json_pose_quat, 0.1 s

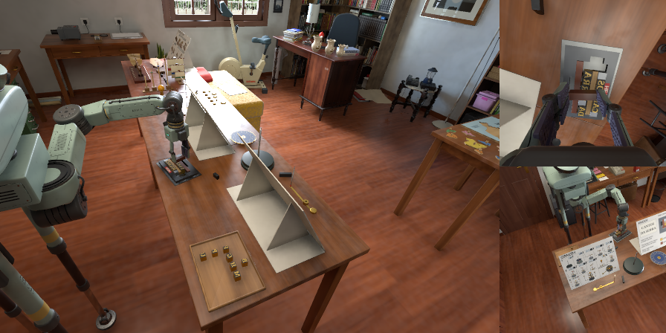R 613 280 80, 0 0 -100, -93 -37 0, 47. Base. Camera 457 -680 746, 37 71 -60, 90 -42 6
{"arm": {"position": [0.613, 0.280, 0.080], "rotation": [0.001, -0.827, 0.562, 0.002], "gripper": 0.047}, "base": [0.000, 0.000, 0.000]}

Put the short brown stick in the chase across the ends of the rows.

{"arm": {"position": [0.608, 0.247, 0.080], "rotation": [-0.002, -0.802, 0.597, 0.002], "gripper": 0.043}}
